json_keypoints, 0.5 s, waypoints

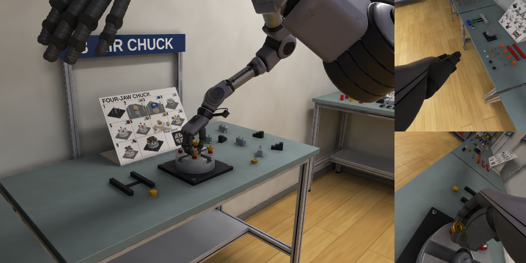R 183 -355 951, 0 1 -100, 91 42 1, 19, tips 15 29 124, 22 62 126, 5 62 125, -12 43 56, -28 40 51. L 447 331 1402, -6 -50 -87, -78 -52 35, 29, tips 55 -104 74, 30 -143 97, 5 -154 102, -20 -144 98, -44 -120 88. Base. Camera 452 823 1410, -22 -93 -30, -97 23 1
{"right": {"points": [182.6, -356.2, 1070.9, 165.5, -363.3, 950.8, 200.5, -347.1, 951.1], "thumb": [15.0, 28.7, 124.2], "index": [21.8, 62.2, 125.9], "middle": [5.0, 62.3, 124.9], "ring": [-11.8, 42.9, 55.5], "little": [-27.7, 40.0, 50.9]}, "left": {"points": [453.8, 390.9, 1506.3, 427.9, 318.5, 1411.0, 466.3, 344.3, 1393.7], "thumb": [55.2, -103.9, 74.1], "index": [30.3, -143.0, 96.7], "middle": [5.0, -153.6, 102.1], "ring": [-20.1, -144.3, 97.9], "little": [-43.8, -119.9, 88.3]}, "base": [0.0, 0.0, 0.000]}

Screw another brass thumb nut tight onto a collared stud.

{"right": {"points": [182.0, -356.1, 1071.1, 170.5, -358.9, 951.1, 193.8, -352.0, 951.1], "thumb": [20.5, 64.7, 109.0], "index": [19.8, 40.5, 117.0], "middle": [5.0, 45.6, 116.4], "ring": [-11.7, 42.9, 55.5], "little": [-27.5, 40.1, 50.9]}, "left": {"points": [453.8, 390.4, 1506.0, 428.0, 318.0, 1410.6, 466.2, 343.7, 1393.4], "thumb": [55.2, -103.9, 74.2], "index": [30.7, -142.6, 97.5], "middle": [5.0, -153.3, 102.3], "ring": [-19.9, -144.2, 98.2], "little": [-44.3, -121.3, 86.4]}, "base": [-0.3, -0.2, 0.000]}
